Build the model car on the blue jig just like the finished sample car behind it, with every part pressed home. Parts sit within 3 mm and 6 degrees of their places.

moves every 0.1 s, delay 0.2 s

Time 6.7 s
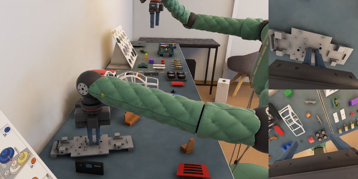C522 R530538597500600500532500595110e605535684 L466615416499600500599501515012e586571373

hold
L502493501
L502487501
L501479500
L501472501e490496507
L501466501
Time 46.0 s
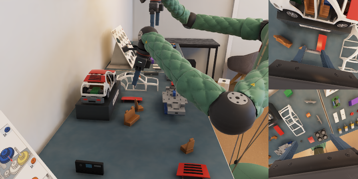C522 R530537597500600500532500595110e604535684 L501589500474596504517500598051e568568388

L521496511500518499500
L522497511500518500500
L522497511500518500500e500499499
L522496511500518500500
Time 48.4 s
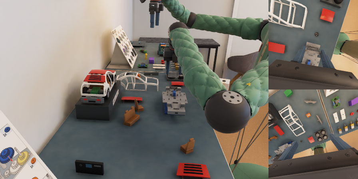C522 R530537597500600500532500595110e604535684 L550587524502597526600500493051e566569391

L502517501
L502517500
L502515500
L502510501
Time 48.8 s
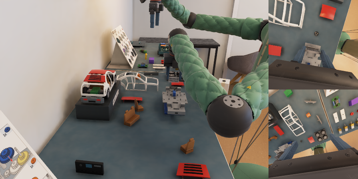C522 R530538597500600500532500595110e604535684 L550594524502597526600500491051e568572390

L501505501
hold
hold
hold
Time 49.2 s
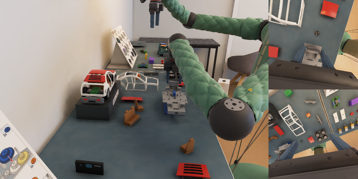C522 R530537597500600500532500595110e604535684 L550598524502597526600500491051e569574390

L501499501
L501501502
L501502502
L501502501
L501502500
L501503501
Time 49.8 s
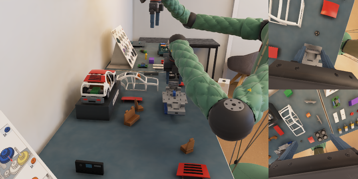C522 R530537597500600500532500595110e604535684 L550599525502597526600500491051e569574390

L501503501
L501502501
L501502501
L501502501
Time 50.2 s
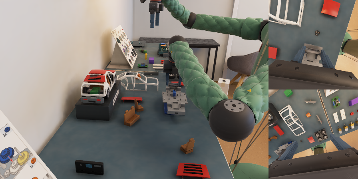C522 R530538597500600500532500595110e604535684 L550601524503597525600500491051e569575390

L501504501
L501505501
hold
hold
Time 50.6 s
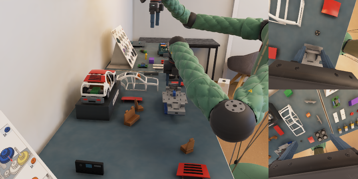C522 R530537597500600500532500595110e604535684 L550601524502597526600500491051e570575389

L501504501
L501503501
L501501501
L501500501
L501498501
L501497501
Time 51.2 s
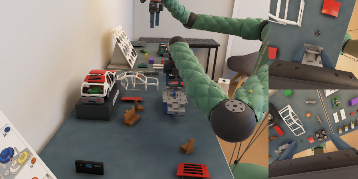C522 R530538597500600500532500595110e604535684 L550601524502597526600500491051e570575389

hold
hold
L501496501
hold
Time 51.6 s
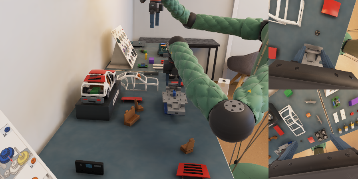C522 R530538597500600500532500595110e604535684 L550601524503597525600499491051e570575390

L501497501
hold
hold
L501500501
L501501501
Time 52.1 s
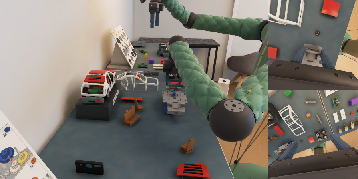C522 R530537597500600500532500595110e604535684 L550601524503597525600500491051e569575390

L501503501
L501503501
L501504501
L501505501
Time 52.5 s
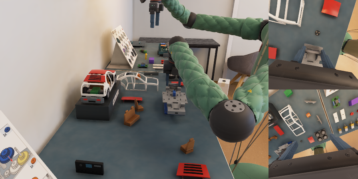C522 R530537597500600500532500595110e604535684 L550601524502597526600500491051e570575390

hold
hold
L501504502
L501502502
L501500502
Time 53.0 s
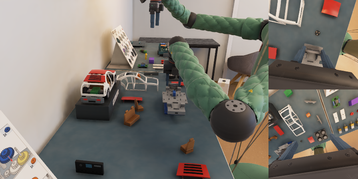C522 R530537597500600500532500595110e604535684 L550601524502597526600500491051e570575389

L501499502
hold
hold
L501499501501500500514
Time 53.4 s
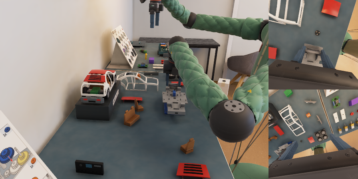C522 R530538597500600500532500595110e604535684 L550601524503597525600500491051e569575390

L501499501501500500511
hold
hold
hold
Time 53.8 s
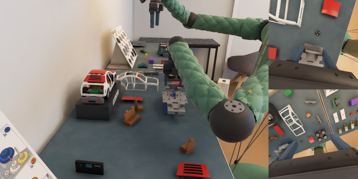C522 R530537597500600500532500595110e604535684 L550602525503597526600500491064e570575390

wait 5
L501499501
hold
hold
hold
L502494501
L502488501
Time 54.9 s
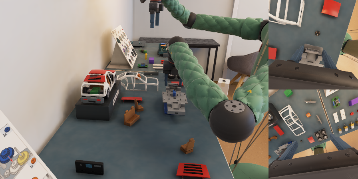C522 R530537597500600500532500595110e604535684 L550602525503597526600500491062e570575390

L501480501
L501475500
L499474497
L496476492499500501505
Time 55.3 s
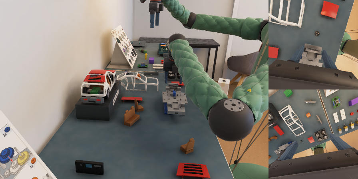C522 R530537597500600500532500595110e604535684 L550597525503597526600500491062e569574390

L493483486
L489490480499500500504
L484495471498500500500
L480498465
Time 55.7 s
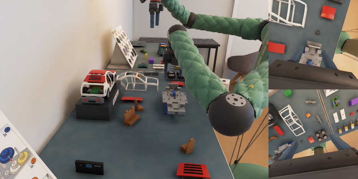C522 R530537597500600500532500595110e604535684 L548588521502597525600500491065e569570389

L477501460498501500503
L474502456497501500505
L473501455497500501500
L473501455497500501503
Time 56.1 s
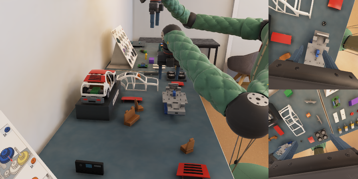C522 R530537597500600500532500595110e604535684 L539588506502597523600500490066e578565378

L474502455497501501500
L474502454497501501503e517488486
L475501456497500501500
L474500455497500501500
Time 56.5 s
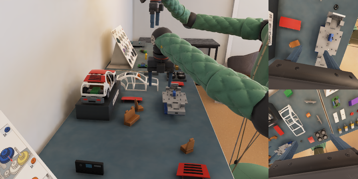C522 R530537597500600500532500595110e604535684 L527589486502598519599500489073e588559369

L474501456
L474500455497500500505
L474500455497500501500
L473501455497501501500
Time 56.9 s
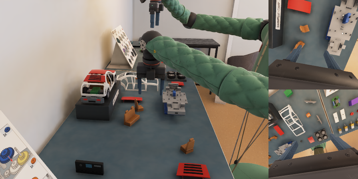C522 R530537597500600500532500595110e604535684 L515590467502599516599500489076e596554363

L474501455497501501500
L473501455497500501505
L473501455497500501500
L473501454497500501503
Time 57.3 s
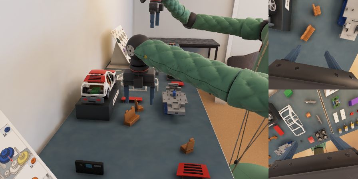C522 R530537597500600500532500595110e604535684 L503591447501599512599500488081e600552360

L474501455497501501500
L473500454497501501500
L474500456497500501500e488504507
L473501455497500501505
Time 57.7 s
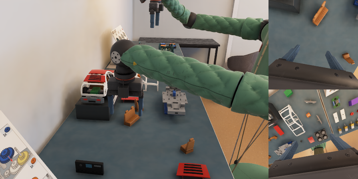C522 R530537597500600500532500595110e605535684 L491593427501600509599500487089e601551360

L473500455496500501500
L474501456
L476500459497501501500
L479500463497501501503
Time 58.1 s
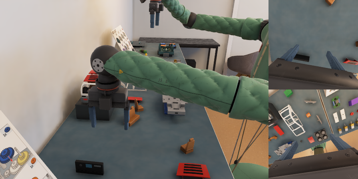C522 R530537597500600500532500595110e605535684 L479594407501600505599500486094e598552362

L483503472
L488508480498500501500
L493511487
L496514492
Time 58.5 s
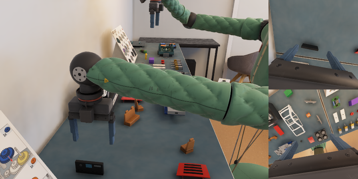C522 R530537597500600500532500595110e605535684 L470595390501600502599500486097e594554365

L498518496
L500521499499500500500
L501522500
L502520500e494506505
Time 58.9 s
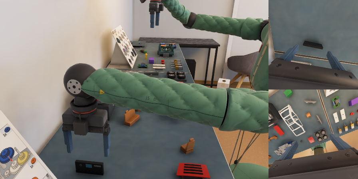C522 R530537597500600500532500595110e605535684 L467602386500600501599500486097e593556365

L502516500
L502510501
L501504502
L501500501
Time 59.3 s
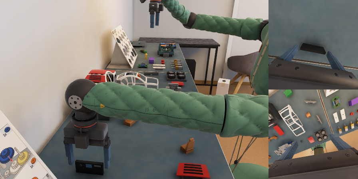C522 R530538597500600500532500595110e605535684 L467612386500600500599500486097e593557365

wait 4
L502497500
hold
hold
hold
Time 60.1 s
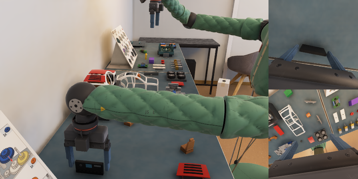C522 R530537597500600500532500595110e605535684 L467613386500600500599500486097e593558365

L501498501500500500460
L501498501500500500460
L501497501500500501460
L501497500500500501460
L502498500500500500490
L502498501500500500490
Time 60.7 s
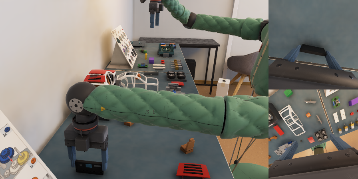C522 R530538597500600500532500595110e605535684 L467613386500600500599500485083e593558365

L501498501500500500490
hold
hold
hold
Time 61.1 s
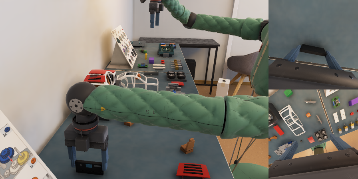C522 R530537597500600500532500595110e605535684 L467613386500600500599500485083e593558365

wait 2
L502493500
L502487500
L502479501
L501473501
L501466501
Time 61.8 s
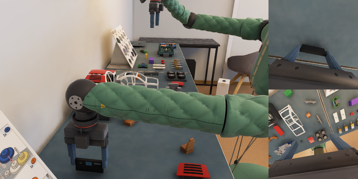C522 R530537597500600500532500595110e605535684 L467610386500600500599500485083e593557365

L502460501
L504460505
L507465509
L512473516
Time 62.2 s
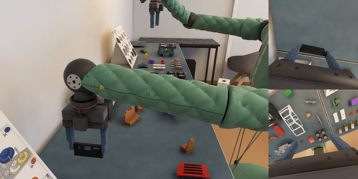C522 R530538597500600500532500595110e605535684 L467596386500600500599500486083e593555365

L516479523
L521487530
L525493535500499500500
L529496541
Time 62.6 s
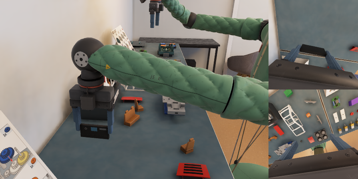C522 R530537597500600500532500595110e605535684 L472586394500600500599500486083e594553364

L530497543
L531497544e501498499
L530497545
L529497544
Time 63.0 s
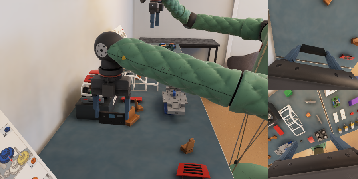C522 R530537597500600500532500595110e605535684 L484585411499600499599501486083e599551361

L530497545501499499500
L531496544
L531497544
L531497544
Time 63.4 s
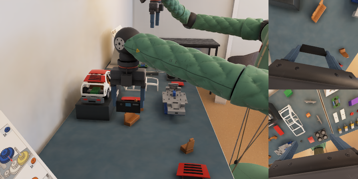C522 R530537597500600500532500595110e605535684 L496584430500600500599500487083e601550360

L530497545
L530496545
L530496544500499500500
L530496543e481508513
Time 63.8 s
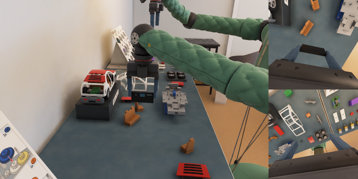C522 R530537597500600500532500595110e604535684 L509583449500600500599500487083e599551361

L530496545
L530496545
L530497544
L530497543
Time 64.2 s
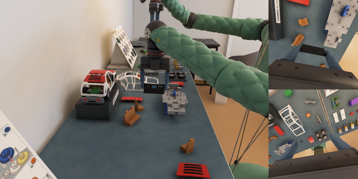C522 R530537597500600500532500595110e604535684 L522582468499600500599501488083e592554365

L531496545
L530496543500499499500e471512526
L529497541
L527497538e473507526
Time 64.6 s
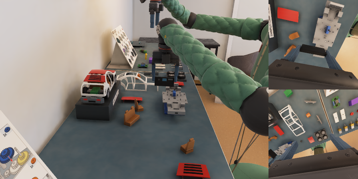C522 R530538597500600500532500595110e604535684 L534582487500600500599500488083e582559374

L524499533e477499522
L519500526
L514504519
L510509513
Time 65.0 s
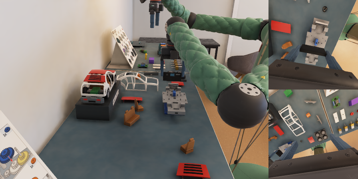C522 R530537597500600500532500595110e604535684 L545581502500600499599500489083e571560384

L506511508
L505514505
L503516503
L502517501
